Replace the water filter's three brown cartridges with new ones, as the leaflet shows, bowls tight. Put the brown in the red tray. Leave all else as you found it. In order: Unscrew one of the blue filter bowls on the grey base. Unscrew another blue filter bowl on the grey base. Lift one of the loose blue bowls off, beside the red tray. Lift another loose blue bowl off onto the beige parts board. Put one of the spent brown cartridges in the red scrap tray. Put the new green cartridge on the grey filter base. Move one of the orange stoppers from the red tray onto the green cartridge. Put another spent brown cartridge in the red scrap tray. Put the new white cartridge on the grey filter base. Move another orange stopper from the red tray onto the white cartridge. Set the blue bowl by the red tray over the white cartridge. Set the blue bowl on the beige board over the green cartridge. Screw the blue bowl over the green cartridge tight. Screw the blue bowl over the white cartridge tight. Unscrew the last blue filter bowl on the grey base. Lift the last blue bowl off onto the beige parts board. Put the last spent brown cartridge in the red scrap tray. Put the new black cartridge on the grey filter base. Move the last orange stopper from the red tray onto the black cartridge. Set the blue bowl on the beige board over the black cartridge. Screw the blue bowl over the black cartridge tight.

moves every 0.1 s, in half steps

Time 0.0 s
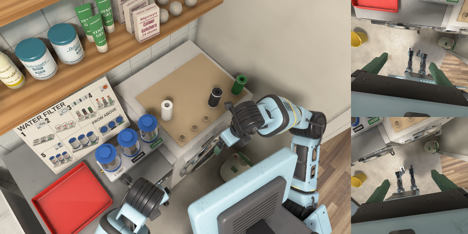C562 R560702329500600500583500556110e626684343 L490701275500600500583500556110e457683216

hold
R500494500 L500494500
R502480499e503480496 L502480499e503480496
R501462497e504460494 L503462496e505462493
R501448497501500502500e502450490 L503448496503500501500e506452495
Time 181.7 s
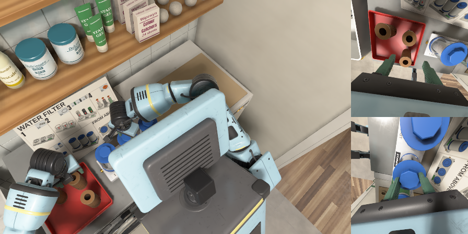C562 R461746353500600500408500538049e533666363 L415733304500600500576500565072e405692229

hold
hold
hold
R499496498
R502474499e507500510
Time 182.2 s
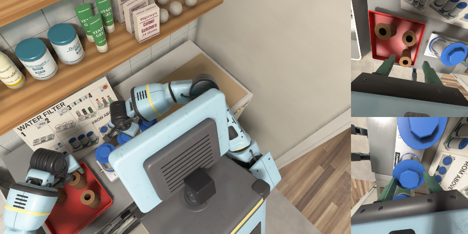C562 R461746353500600500409500542071e533665363 L415733304500600500576500565072e405692229

R508450498e521504523
R536436500e544500538
R566434497e566500549
R584436497e582494550
R589450494e580502546
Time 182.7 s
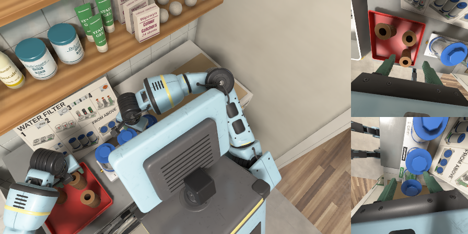C562 R473730352500600500409500542071e547665373 L415733304500600500576500565072e405691229

R576476495e566504536
R556502496
R529508496
R511504499
hold
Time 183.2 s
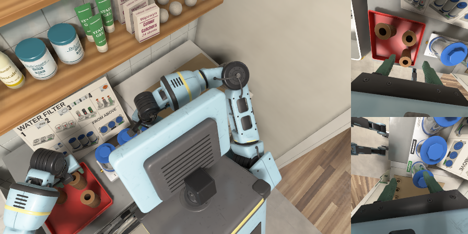C562 R486728351500600500409500542071e558665378 L415733304500600500576500565072e405691229

hold
hold
hold
hold
hold
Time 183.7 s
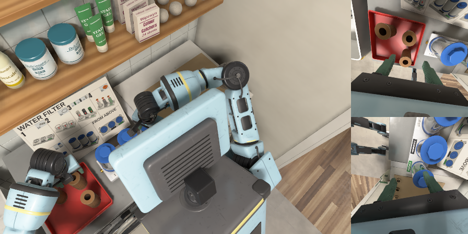C562 R486728351500600500409500542071e558665378 L415733304500600500576500565072e405691229

hold
hold
hold
hold
hold
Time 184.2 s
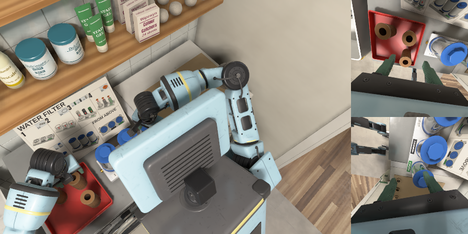C562 R486728351500600500409500542071e558665378 L415733304500600500576500565072e405691229

done
